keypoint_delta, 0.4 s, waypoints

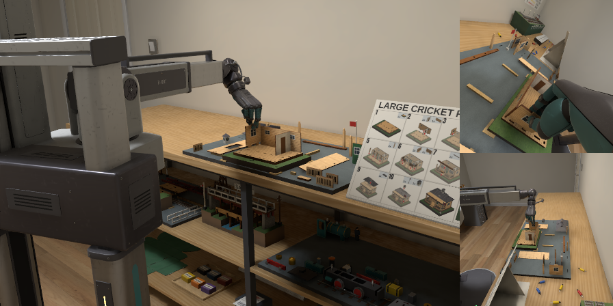R 65 425 1864, 2 100 1, 67 0 -75, 0, tips 16 38 121, 23 53 121, 7 54 122, -8 29 66, -17 31 58. Base. Camera 550, -1 27 96, 100 5 0

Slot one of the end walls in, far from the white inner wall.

R501508500501500497495500503t501508497i499498499m499497499r500499499l501500501 B500500500
